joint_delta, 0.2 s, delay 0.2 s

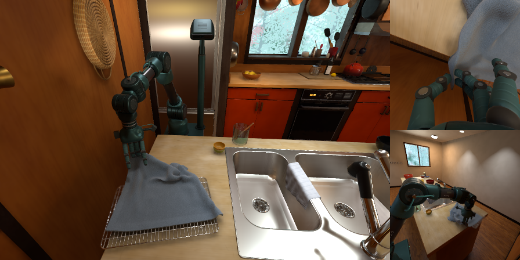R joints 10 26 86 -1 67 -33, 595 -102 1036, 2 1 -100, 92 40 2, 3, tips 0 -15 145, 35 79 145, 12 5 147, -12 5 147, -35 77 145. Camera 1212 213 1552, -85 -5 -52, -7 100 0

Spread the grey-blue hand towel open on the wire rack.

R541526545513439448497t500513494i500501500m500487493r500489495l500500500
